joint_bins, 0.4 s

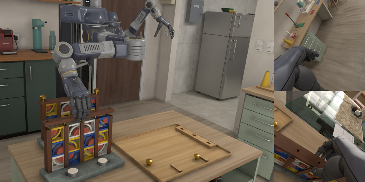R joints 47 87 94 98 -52 -94 -98, 139 -633 222, 1 5 -100, 69 -72 -3, 25, tips 15 31 125, 23 71 125, 4 72 125, -12 78 122, -28 79 109. L joints 70 82 -36 100 74 -110 16, 430 382 444, 0 0 -100, -100 0 0, 96, tips 15 12 123, 21 -106 124, 4 -106 125, -13 -107 122, -28 -104 102. Torso joints 614. Base. Camera 402 -1561 604, -6 96 -28, 99 9 7

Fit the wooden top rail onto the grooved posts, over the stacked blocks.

128 124 131 127 132 131 127 28 128 128 128 128 128 128 128 128 128 128 128 128 128 128 128 128 128 128 128 128 128 128 255 128 128 128 128 128 128 128 128 128 128 128 128 128 128 128 128 128 128 128
